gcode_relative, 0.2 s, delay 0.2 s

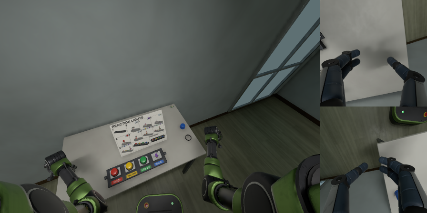R 487 -434 107, 0 0 -100, -18 98 0, 25, tips 0 -21 145, 12 20 147, -12 20 146. L 352 611 133, 0 0 -100, 11 99 0, 62, tips 0 40 145, 12 -39 147, -12 -39 147. Base. Camera 106 -3 1025, 66 -4 -75, -6 -100 0

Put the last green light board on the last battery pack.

T1 G91 G1 X-0.4 Y0.0 Z0.2 A0.0 B-0.1 C0.0 S24.5
T2 G91 G1 X-0.4 Y0.0 Z0.1 A0.0 B-0.1 C0.0 S61.9
M100 (base) 0.0 -0.9 0.6
